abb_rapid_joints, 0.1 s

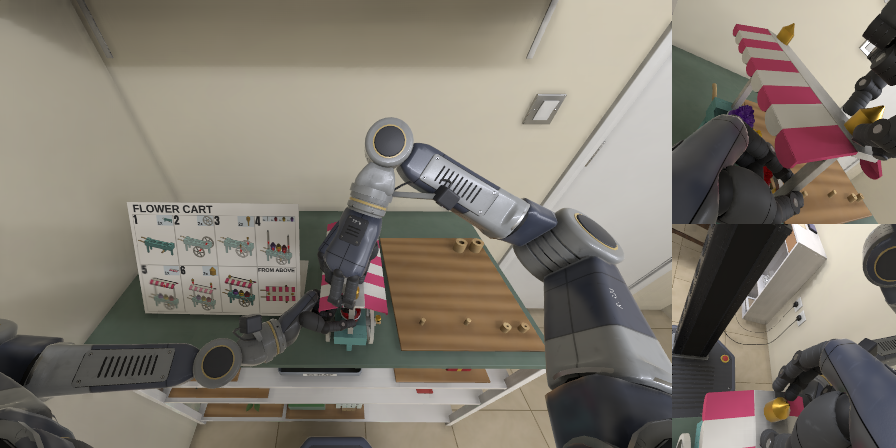R joints 21 90 -68 87 127 -104 -71, 347 -30 254, 0 0 -100, -86 51 0, 35, tips 15 22 125, 24 72 125, 6 72 125, -10 40 66, -22 39 59. L joints 60 74 -131 127 124 24 14, 346 -26 155, -8 -96 -26, -100 8 0, 0, tips 17 -35 124, 17 -55 126, 7 -45 63, -10 -43 56, -22 -42 51. Torso joints 536. Base. Head 0 41. Camera 118 1 605, 75 0 -66, 0 -100 0
T_ROB_R: MoveAbsJ [21.3,90.0,-67.8,87.2,126.7,-104.0,-71.3], vmax, fine, tool0;
T_ROB_R: g_MoveTo 35.4;
T_ROB_R: Set_thumb [15.0,21.7,124.7];
T_ROB_R: Set_index [24.0,72.3,125.2];
T_ROB_R: Set_middle [6.3,72.0,125.4];
T_ROB_R: Set_ring [-9.7,40.0,65.6];
T_ROB_R: Set_little [-21.5,39.1,59.3];
T_ROB_L: MoveAbsJ [59.7,74.2,-131.3,126.7,124.0,24.3,13.7], vmax, fine, tool0;
T_ROB_L: g_MoveTo 0.2;
T_ROB_L: Set_thumb [16.6,-34.8,124.2];
T_ROB_L: Set_index [17.3,-55.1,126.0];
T_ROB_L: Set_middle [6.6,-44.9,62.5];
T_ROB_L: Set_ring [-10.1,-43.4,55.6];
T_ROB_L: Set_little [-21.9,-42.2,51.2];
Set_torso [535.6];
Set_base [0.0,0.0,0.0];
Set_head [0.0,41.3];

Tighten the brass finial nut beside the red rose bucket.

T_ROB_R: MoveAbsJ [21.2,90.0,-67.8,87.4,126.6,-103.7,-71.0], vmax, fine, tool0;
T_ROB_R: g_MoveTo 24.7;
T_ROB_R: Set_thumb [14.9,27.7,124.7];
T_ROB_R: Set_index [24.0,67.3,125.2];
T_ROB_R: Set_middle [6.3,67.0,125.4];
T_ROB_R: Set_ring [-9.7,40.0,65.7];
T_ROB_R: Set_little [-21.0,39.0,59.2];
T_ROB_L: MoveAbsJ [59.7,74.1,-131.3,126.7,123.9,24.3,13.7], vmax, fine, tool0;
T_ROB_L: g_MoveTo 0.0;
T_ROB_L: Set_thumb [19.1,-51.8,118.2];
T_ROB_L: Set_index [19.2,-37.8,118.7];
T_ROB_L: Set_middle [6.6,-44.9,62.4];
T_ROB_L: Set_ring [-10.3,-43.7,55.4];
T_ROB_L: Set_little [-21.3,-41.7,51.5];
Set_base [0.0,0.1,0.0];
